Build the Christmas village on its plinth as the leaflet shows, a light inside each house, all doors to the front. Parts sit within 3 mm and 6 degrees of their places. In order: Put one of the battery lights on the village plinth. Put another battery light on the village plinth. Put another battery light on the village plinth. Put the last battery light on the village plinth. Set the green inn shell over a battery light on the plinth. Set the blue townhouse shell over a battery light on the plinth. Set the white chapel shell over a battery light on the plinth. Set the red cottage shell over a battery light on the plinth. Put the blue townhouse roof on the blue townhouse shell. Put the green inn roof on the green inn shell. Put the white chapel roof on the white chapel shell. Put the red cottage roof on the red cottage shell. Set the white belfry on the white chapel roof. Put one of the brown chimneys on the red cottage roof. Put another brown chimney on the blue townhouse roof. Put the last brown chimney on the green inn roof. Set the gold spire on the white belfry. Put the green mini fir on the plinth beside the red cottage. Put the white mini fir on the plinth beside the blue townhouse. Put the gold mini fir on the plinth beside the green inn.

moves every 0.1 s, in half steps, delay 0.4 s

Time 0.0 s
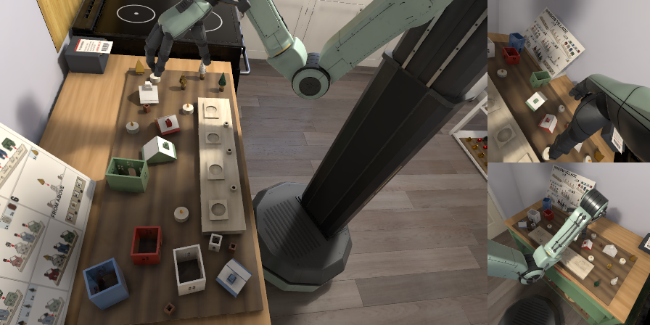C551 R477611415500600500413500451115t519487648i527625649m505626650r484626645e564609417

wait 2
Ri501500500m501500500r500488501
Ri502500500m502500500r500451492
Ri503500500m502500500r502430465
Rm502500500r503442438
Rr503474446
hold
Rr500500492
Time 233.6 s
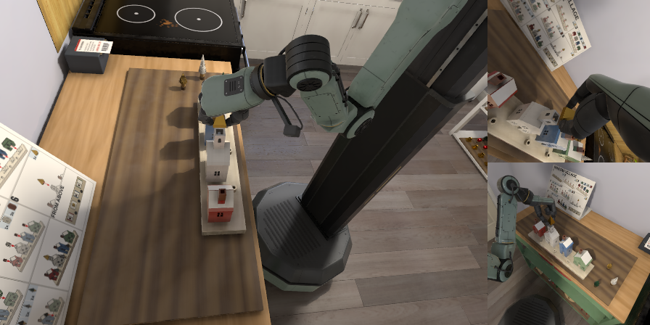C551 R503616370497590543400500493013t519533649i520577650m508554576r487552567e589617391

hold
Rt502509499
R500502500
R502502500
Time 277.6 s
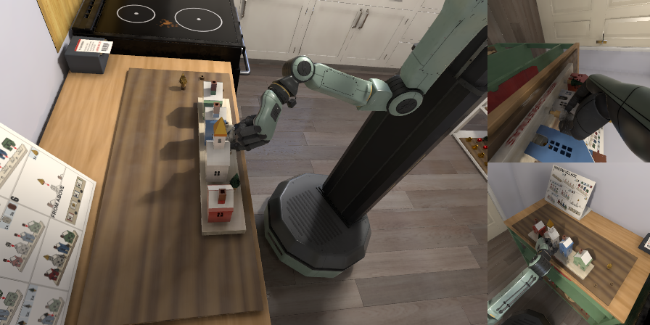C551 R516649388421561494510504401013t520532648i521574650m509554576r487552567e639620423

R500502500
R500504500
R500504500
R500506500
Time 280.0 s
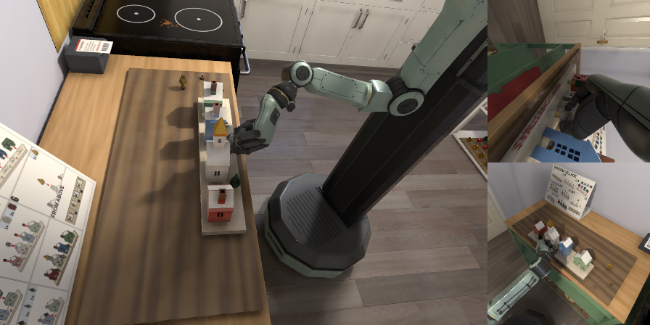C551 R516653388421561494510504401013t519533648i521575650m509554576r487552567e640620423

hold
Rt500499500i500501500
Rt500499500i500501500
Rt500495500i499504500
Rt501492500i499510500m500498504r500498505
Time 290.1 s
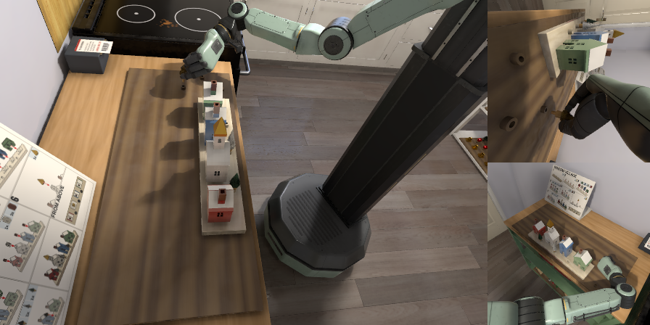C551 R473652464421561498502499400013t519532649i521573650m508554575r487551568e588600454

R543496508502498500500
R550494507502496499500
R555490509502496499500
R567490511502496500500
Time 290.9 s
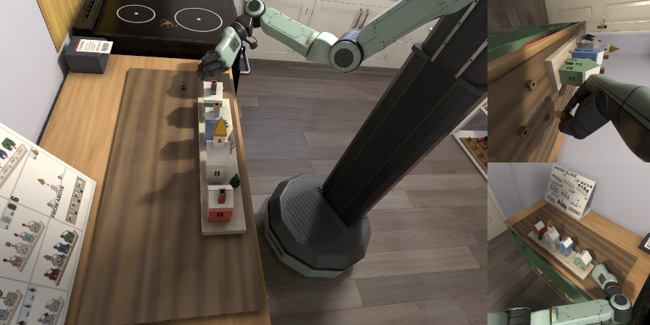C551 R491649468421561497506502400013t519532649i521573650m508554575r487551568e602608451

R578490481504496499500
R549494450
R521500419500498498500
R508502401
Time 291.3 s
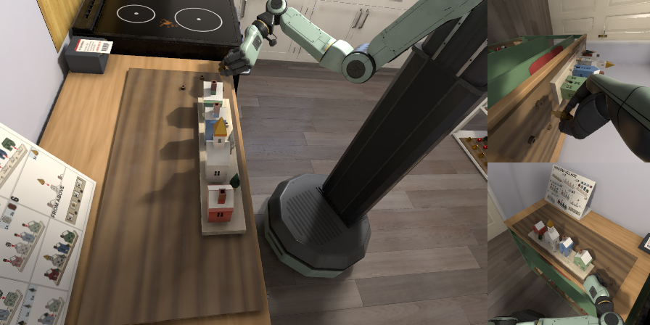C551 R511646469421562496510505401012t519532649i521573650m508554575r487551568e614614446

R509502399
R510498402
R510496404
R507500409
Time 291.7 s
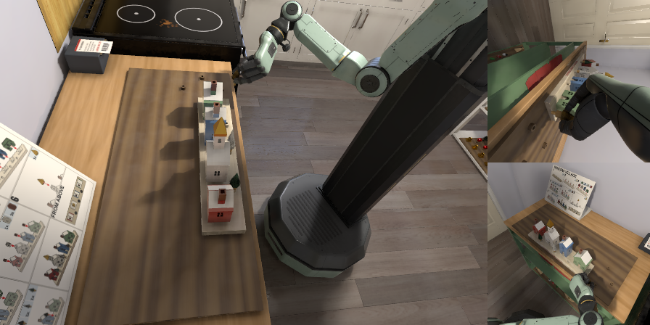C551 R518646454422563496510507401012t519533648i521574650m508554575r487551568e624618436

R500504418
R487504431
R478502446
R473504457
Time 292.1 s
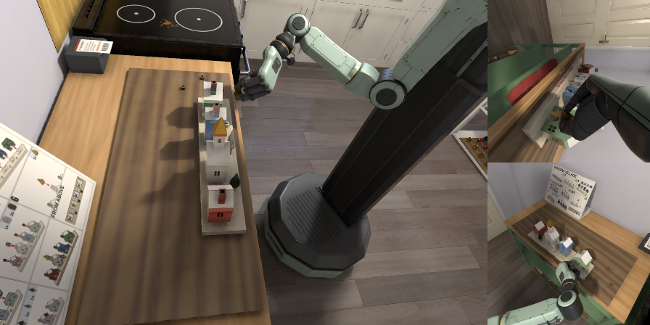C551 R520646433422563497510507401012t519533648i521574650m508554575r487551568e633620427

R473506467
R477508476
R481510483
R490510491
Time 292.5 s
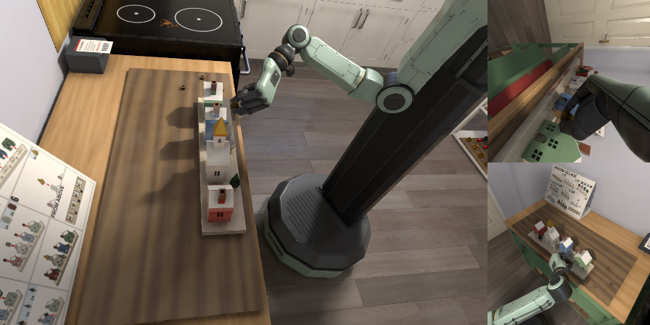C551 R516646419422563496510507401012t519533648i521574650m508554575r487551568e634620425

R499508498
R502504500
hold
hold
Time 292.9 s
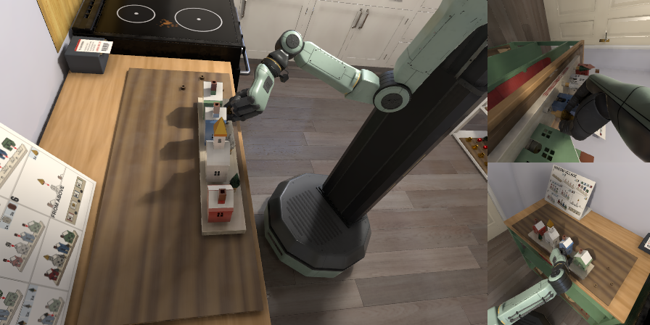C551 R512649415422563496511507401012t519533648i521574650m508554575r487551568e632620426

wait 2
R502500500
R502500500499500498500
R502500500
R502500500
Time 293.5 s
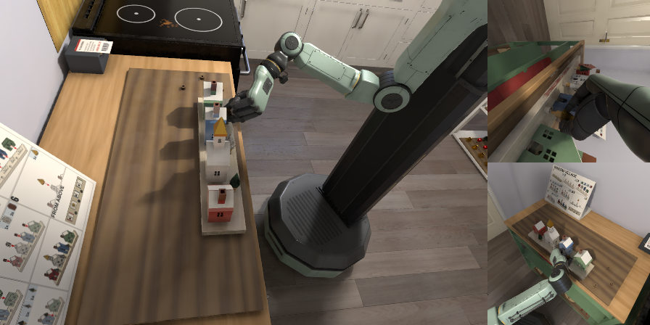C551 R512649416422563496511507401012t519533648i521574650m508554575r487551568e632620426

hold
hold
R500500500498500500500
hold
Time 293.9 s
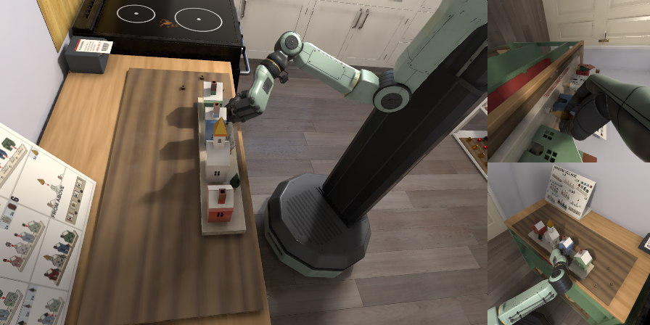C551 R512649416423563495511506401012t519533648i521574650m508554575r487551568e632620426

R500500500
hold
hold
hold
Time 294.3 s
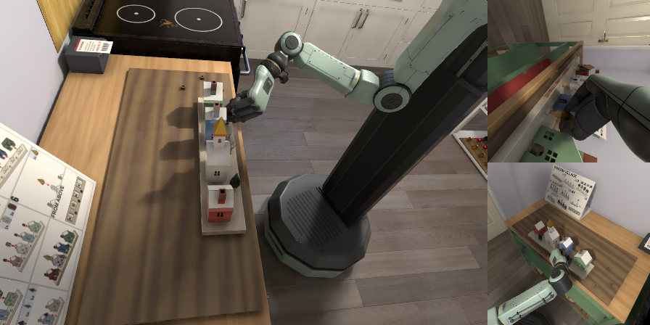C551 R512649416423563495511505401012t519533648i521574650m508554575r487551568e632620426

R502502499
R502504500
hold
R500502500
R500504500
hold
Rt502508499i501492498
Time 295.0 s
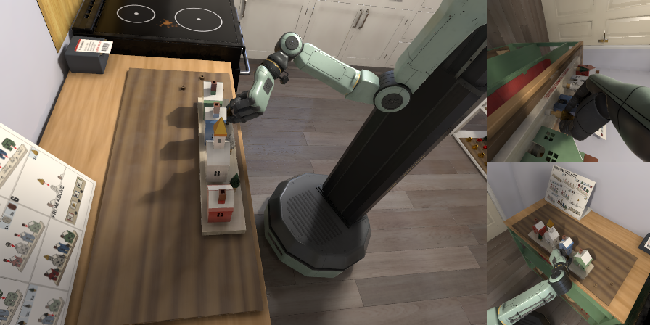C551 R513650416423563495511505401012t519533648i521574650m508554575r487551568e632620426

R500504498
R500506498
R500500500
hold
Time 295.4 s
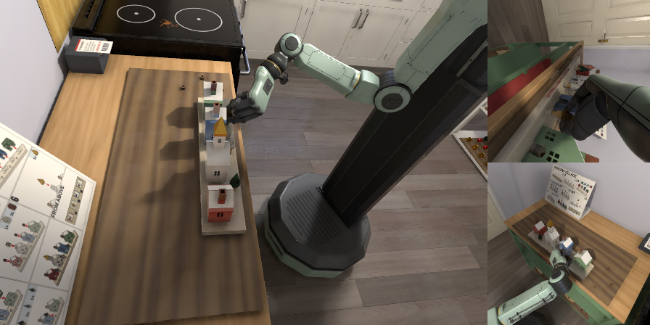C551 R513650416423563495511505401012t519533648i521574650m508554575r487551568e632620426

hold
hold
hold
hold
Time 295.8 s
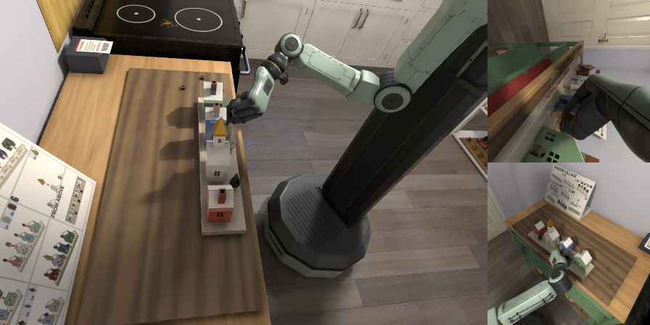C551 R513650416423563495511505401012t519533648i521574650m508554575r487551568e632620426

hold
hold
R498500500
hold
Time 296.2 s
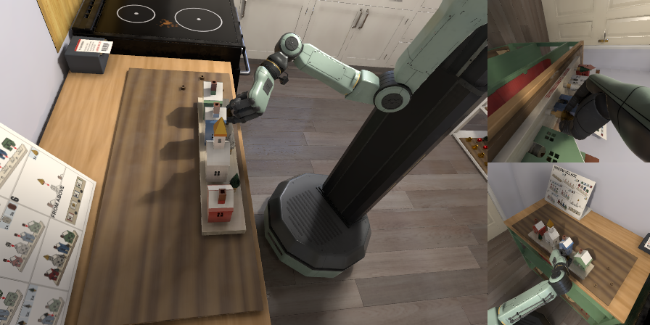C551 R513650416423563495511505401012t519533648i521574650m508554575r487551568e632620426

R498502500
hold
R500504498
hold
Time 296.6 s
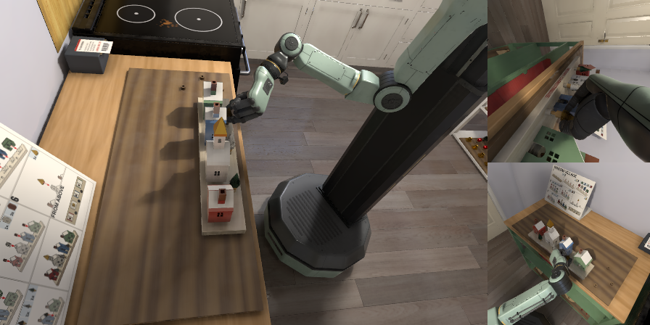C551 R513650415423563495511505401012t519533649i521574650m508554575r487551568e632620426

R500506500
R500500500t504509498
hold
hold
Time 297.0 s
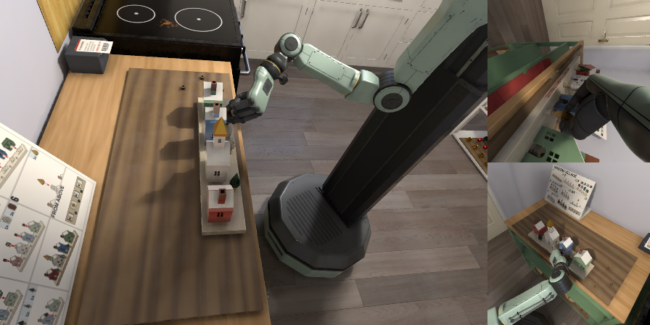C551 R512650415423563495511505401012t519533648i521574650m508554575r487551568e632620426

hold
hold
hold
R500500500
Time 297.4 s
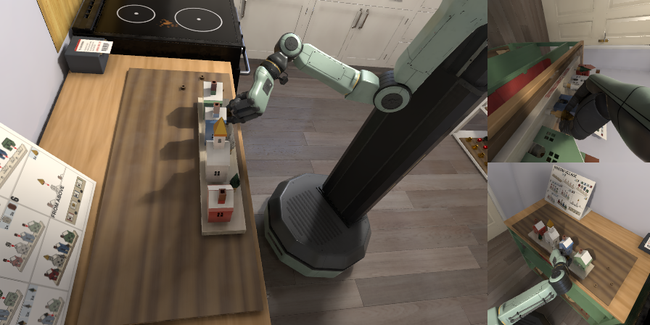C551 R512650415423563495511505401012t519533648i521574650m508554575r487551568e632620426

R501500502
R500500502
R498498500
R496498499
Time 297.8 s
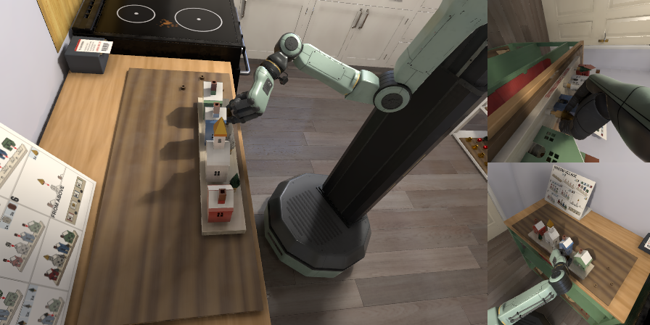C551 R513650415423563495511505401012t520533648i521574650m508554575r487551568e632620426

hold
hold
hold
R500498502
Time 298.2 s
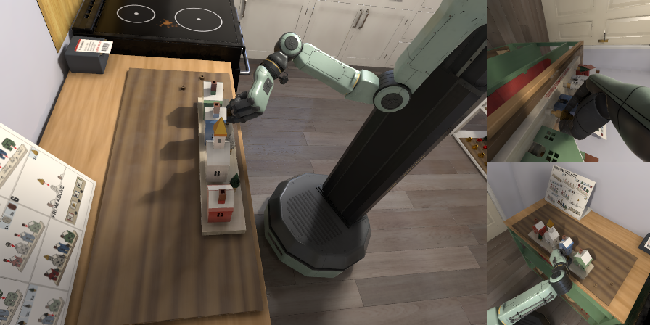C551 R512650416423563495511505401012t521533648i521574650m508554575r487551568e632620426

hold
R498500501
hold
Rt500508498
R500502500
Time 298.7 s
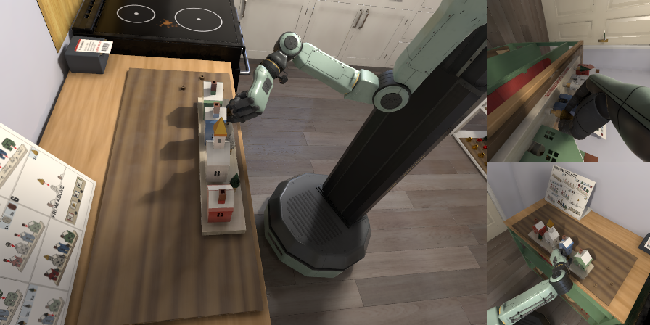C551 R512650416423563495511505401012t521533648i521574650m508554575r487551568e631620426

R500504502
R500504502
R500504500
R500504500
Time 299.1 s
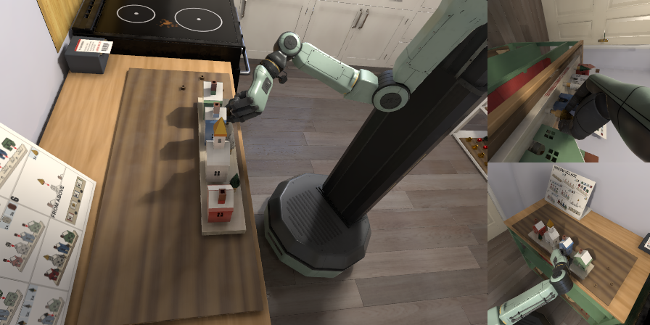C551 R512650416423563495511505401012t521533648i521574650m508554575r487551568e631620426

R500506500
R500504502
R500502502
R498502500
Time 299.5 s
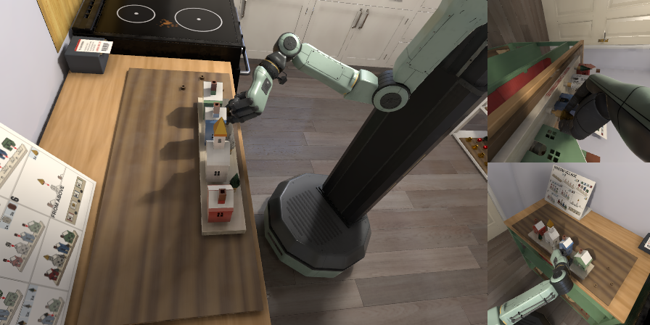C551 R512651416423563495511505401012t521533648i521574650m508554575r487551568e631620426

R498504500
R500504500
R500504500
R500504500t499508498
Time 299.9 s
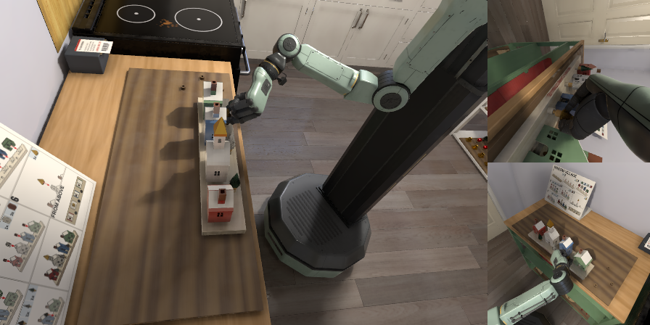C551 R512651416423563495511505401012t521533648i521574650m508554575r487551568e631620426

R500504500
hold
R500504502
hold
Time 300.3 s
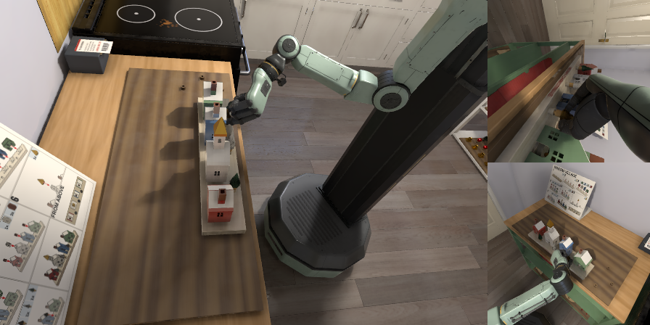C551 R512652416423563495511505401012t521533648i521574650m508554575r487551568e631620426

R500502502
R500504502
hold
R500504502
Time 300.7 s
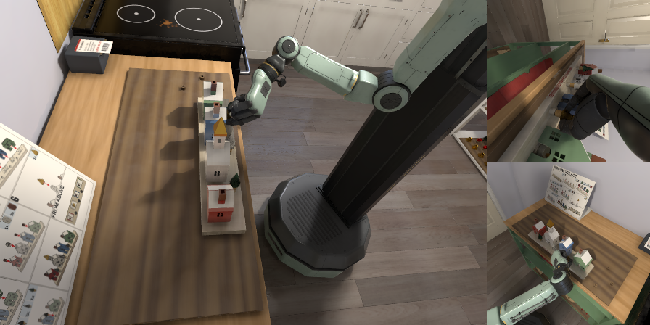C551 R512653416423563494511505401012t521533648i521574650m508554575r487551568e631620426

R500506500
R500500500
hold
hold
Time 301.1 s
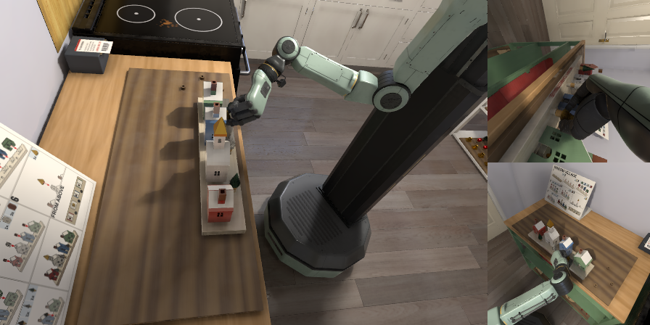C551 R512653416423563494511505401012t520534648i521575650m508554575r487551568e631620426

hold
hold
hold
Rt499506499
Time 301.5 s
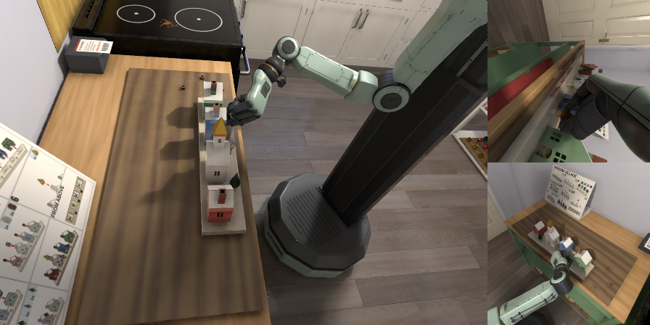C551 R512653416423563495511505401012t520534648i521575650m508554575r487551568e631620426

R498500501t500503499i501496499
Rt501500500i500501500
Rt500499500
hold
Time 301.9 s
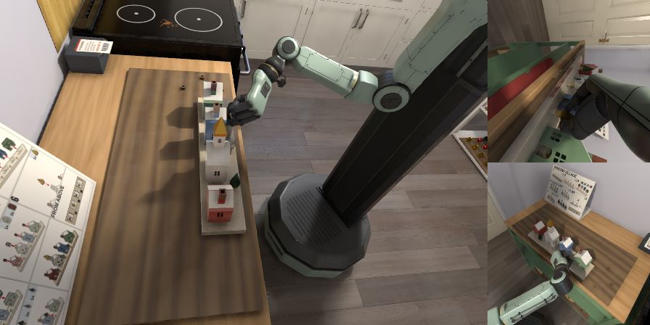C551 R512653416423563495511505401012t520534648i521575650m508554575r487551568e631620426

Rt500499500i500500499
Rt500498500i500501500
Rt500494500i499506500m500500502r500499502
Rt499491500i498512499r500498506
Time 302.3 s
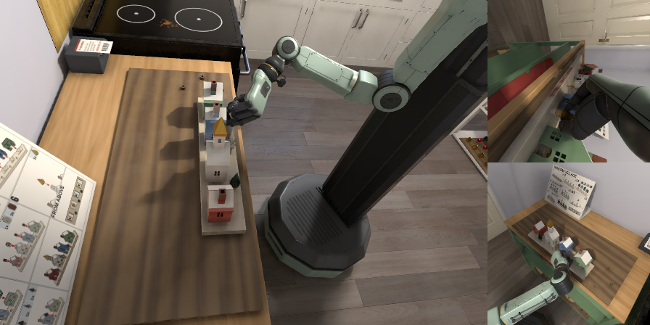C551 R512653416423563495511505401014t520533648i521577651m508554575r487551568e631620426

Rt500493500i499509499m500498508r500499506
Rt500497501i500504500m500500507r500499507
Rt500501500m500500507r500499506
Rt500502500m499500507r500499505
